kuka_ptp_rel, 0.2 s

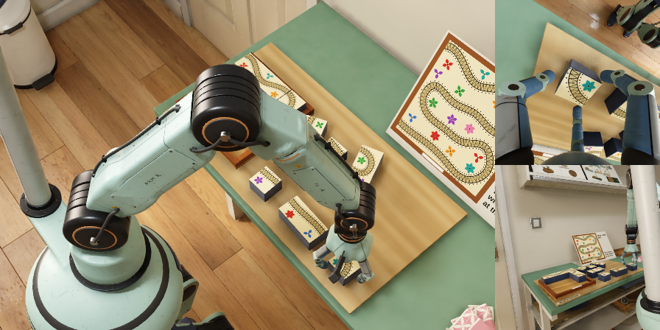R joints 39 32 111 10 32 -135, 338 -298 51, 0 0 -100, 5 100 0, 78, tips 0 -47 147, 41 24 146, -41 23 147. Torso joints 265. Base. Camera -105 -651 1345, 28 45 -85, 78 -62 -7

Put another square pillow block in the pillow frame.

PTP_REL {A1 -0.04, A2 0.32, A3 -0.07, A4 0.06, A5 -0.24, A6 -0.03}
GRIP(77.5)
